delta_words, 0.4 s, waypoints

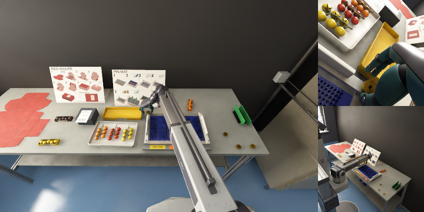R -91 761 670, 0 100 0, -100 0 0, 39, tips 10 18 123, 24 71 123, 6 72 123, -8 32 79, -17 28 71. Base. Head 1 46. Camera 832, 0 72 70, 100 0 0

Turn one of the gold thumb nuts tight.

R left 31 away 4 tipaway 0 close 6t504506500i500500500m500500500r500500499l501500501 B500500500 E500500
